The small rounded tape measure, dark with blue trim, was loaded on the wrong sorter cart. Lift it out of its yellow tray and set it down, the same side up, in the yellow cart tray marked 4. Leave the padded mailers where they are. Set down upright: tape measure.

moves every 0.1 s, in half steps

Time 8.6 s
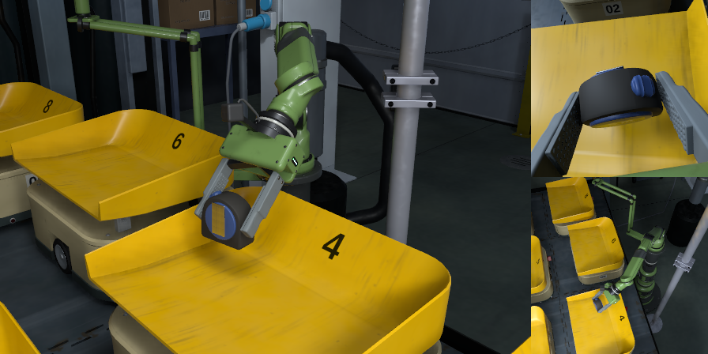C523 R483592423455566440420499559071

R531538459500486500500
R515536478500492500500
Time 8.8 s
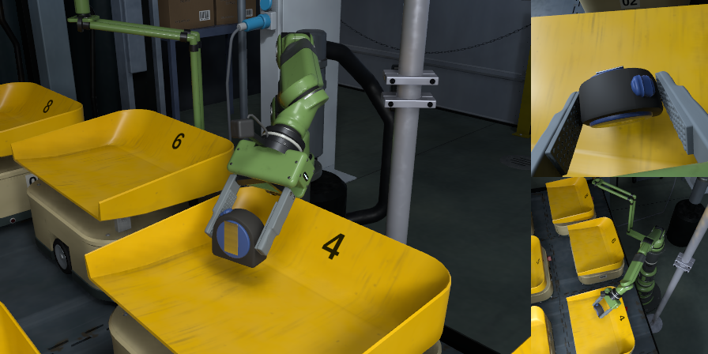C523 R488597417459566436415499553071

R505534493
R498528499
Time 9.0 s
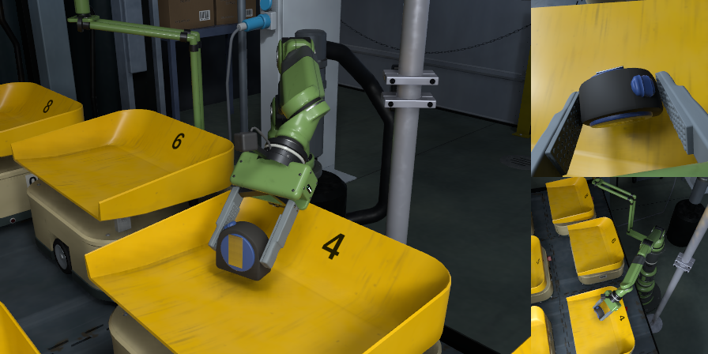C523 R489600416460565436415499552071

R499522502
R499512502
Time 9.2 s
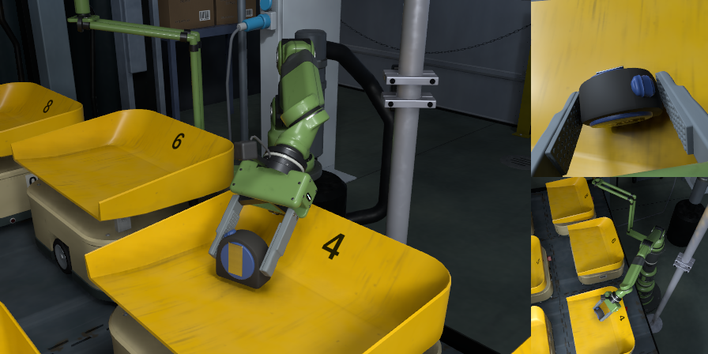C523 R489603416460565436415499552071

R500506500
hold
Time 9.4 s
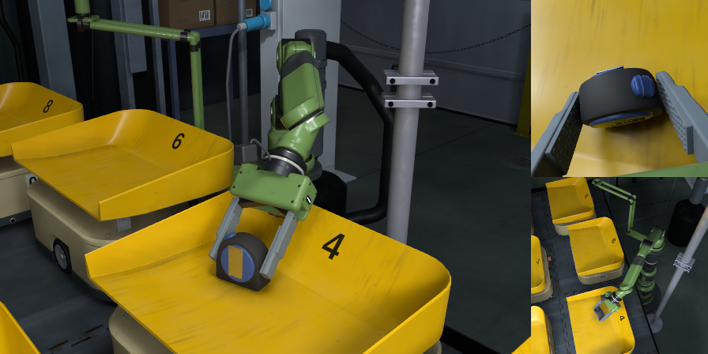C523 R489604416460565436415499552071

hold
hold
R500500500500500500519
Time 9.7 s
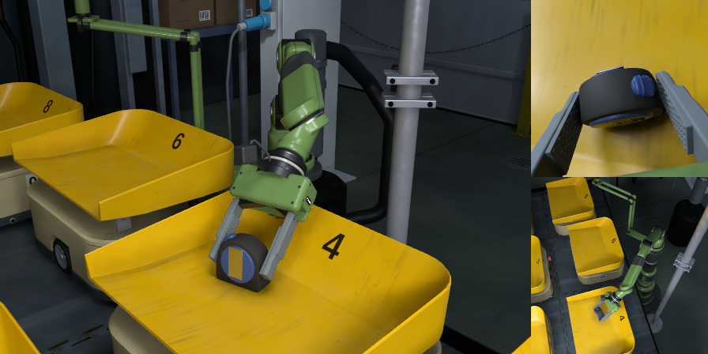C523 R489604416460565436415499552071

hold
hold
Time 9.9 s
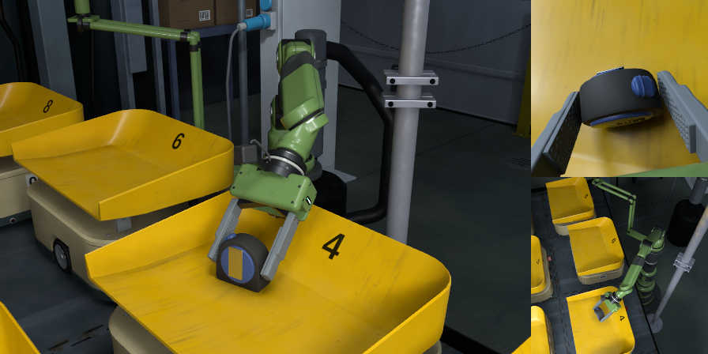C523 R489604416460565436415499552080

R499502502
hold
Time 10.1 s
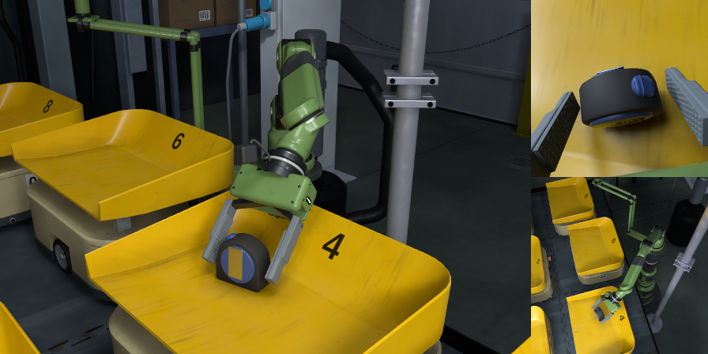C523 R489604416460565436415499552090

hold
R501494503502500501514
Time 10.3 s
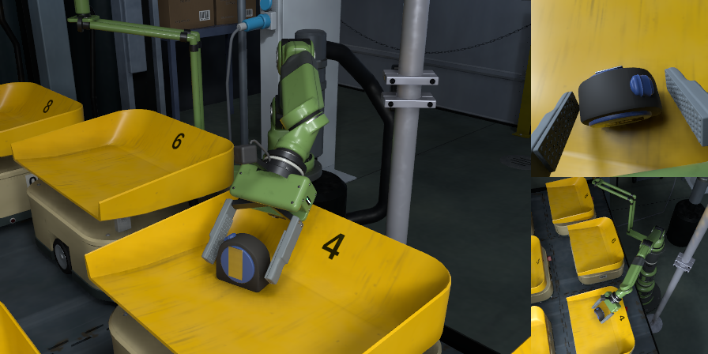C523 R488604416460565436415499552090

R505484509
R510468517
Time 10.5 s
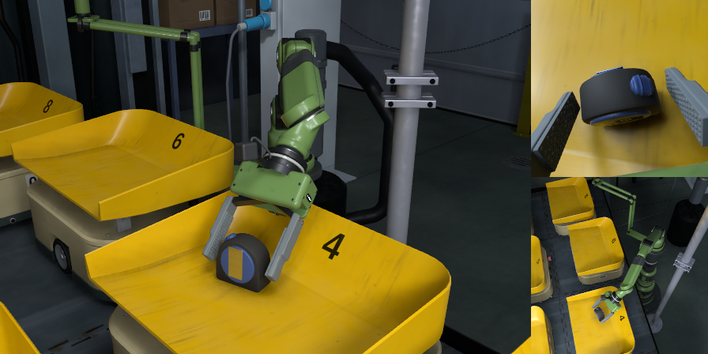C523 R489603417460566436415499552092

R516454526
R520440531
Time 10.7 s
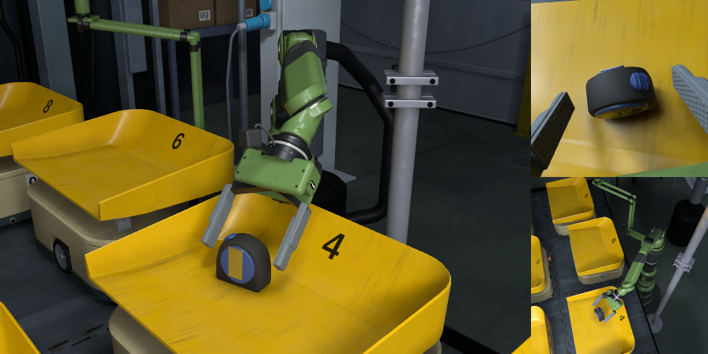C523 R490598419460566436415499552104

R522432537
R524432537
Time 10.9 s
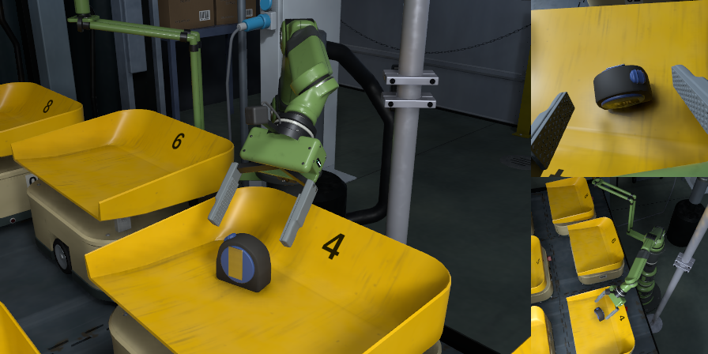C523 R493591423460566436415499552104

R524436533
R517446528
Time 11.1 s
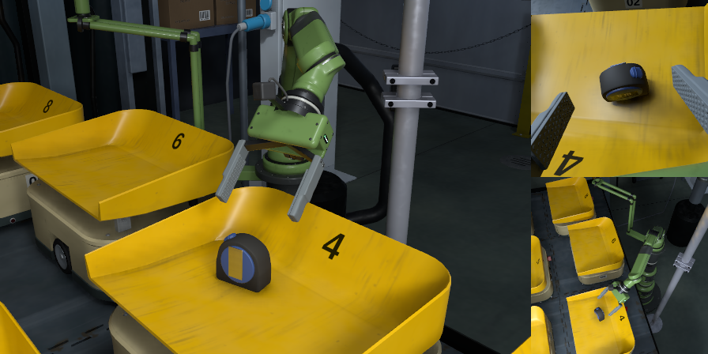C523 R495584427460566436415499552104

R513460520498500499500
R509474514
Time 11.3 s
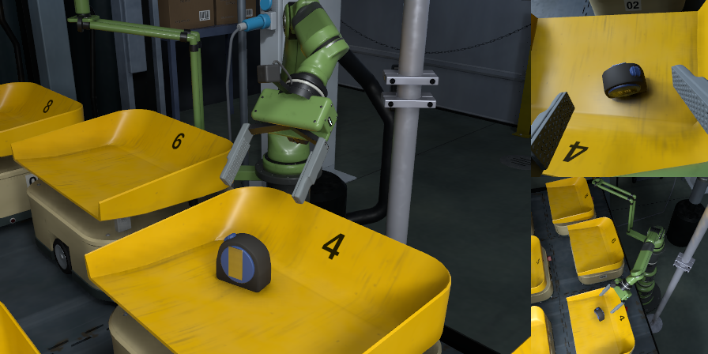C523 R497579429460565436414499552104

hold
hold
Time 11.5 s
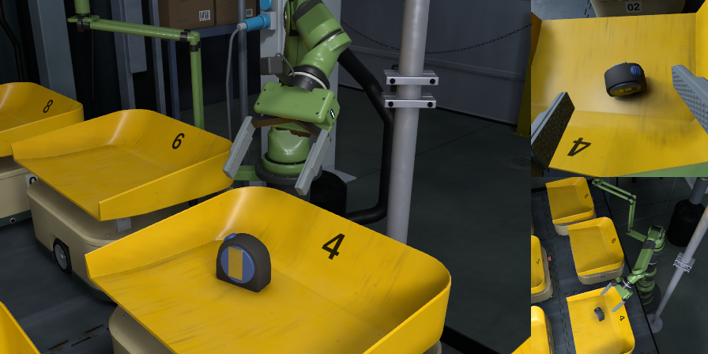C523 R497578430460565435414499552104

hold
hold
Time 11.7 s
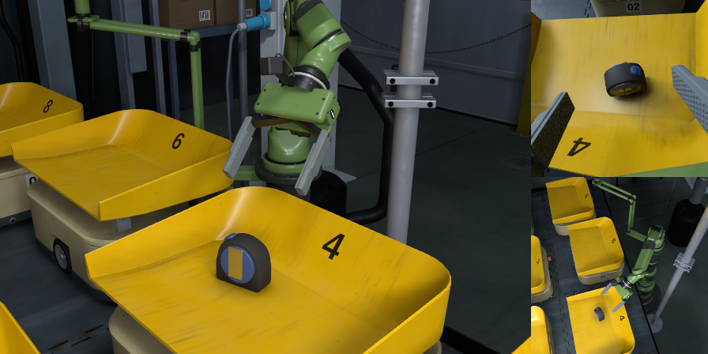C523 R497578430460565435414499552104

hold
hold
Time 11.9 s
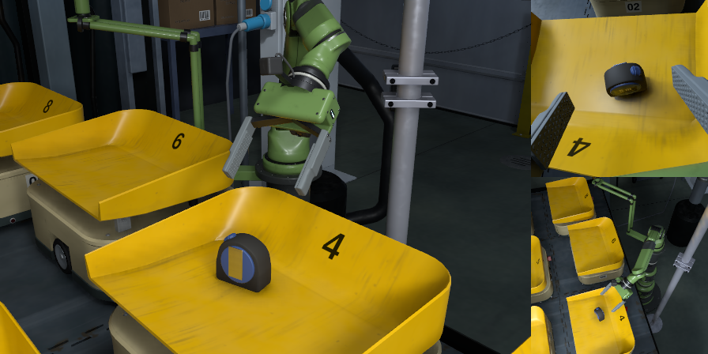C523 R497578430460565435415499552104

hold
hold
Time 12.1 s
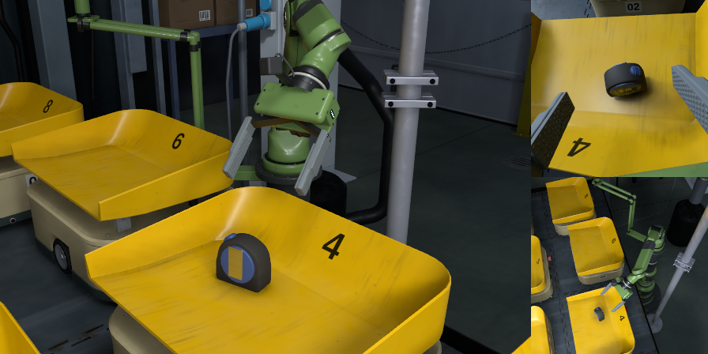C523 R497578430460565435415499552104

hold
